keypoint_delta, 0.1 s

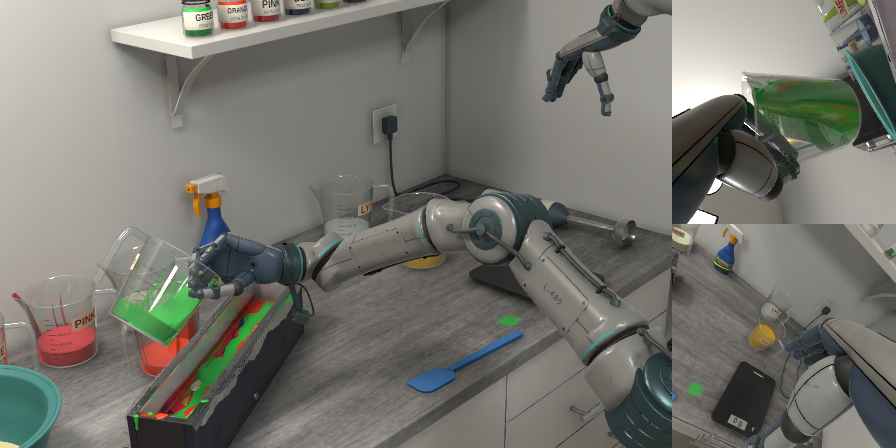R 380 443 1550, 0 100 0, -65 0 76, 93, tips 15 -10 122, 21 103 119, 4 105 123, -13 105 119, -28 101 98. L -221 610 1239, -51 -2 -86, 83 26 -49, 0, tips 16 -40 121, 22 -53 120, 6 -55 122, -12 -59 118, -27 -56 107. Camera 854, -2 38 92, 100 4 0

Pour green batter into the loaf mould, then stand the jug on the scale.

R500500500 L499482498500527501500528500t504469481i499509496m499511494r500501500l500501500
